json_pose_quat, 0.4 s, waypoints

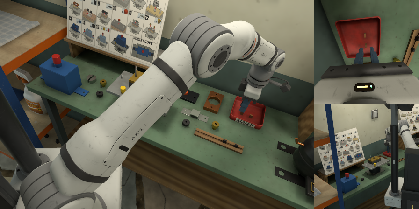R 620 364 47, 0 0 -100, -49 -87 0, 20. Base. Camera 206 -188 648, 11 68 -72, 99 -8 8
{"arm": {"position": [0.620, 0.364, 0.047], "rotation": [0.000, 0.967, -0.254, -0.001], "gripper": 0.020}, "base": [0.000, 0.000, 0.000]}

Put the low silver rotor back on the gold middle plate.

{"arm": {"position": [0.508, 0.403, 0.149], "rotation": [-0.002, 0.918, -0.396, -0.001], "gripper": 0.032}}
